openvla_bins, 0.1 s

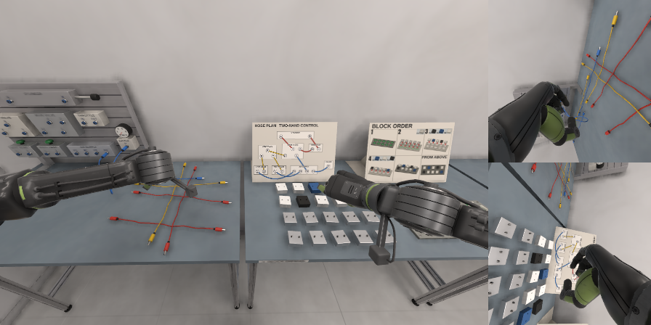R 279 95 484, 42 22 88, -81 -35 47, 13, tips 17 27 106, 17 67 108, 7 43 74, -10 41 66, -21 39 59. L -303 57 535, -70 52 49, -11 60 -79, 13, tips 18 -27 106, 17 -66 108, 6 -43 75, -10 -40 66, -21 -39 60. Base. Head 0 37. Camera 1443, 0 -80 -61

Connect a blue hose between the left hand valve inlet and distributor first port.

128 128 128 128 128 128 35 128 128 128 128 128 128 128 128 128 128 128 128 128 128 128 128 128 128 128 128 128 35 128 128 128 128 128 128 128 128 128 128 128 128 128 128 128 129 151 128 128 128
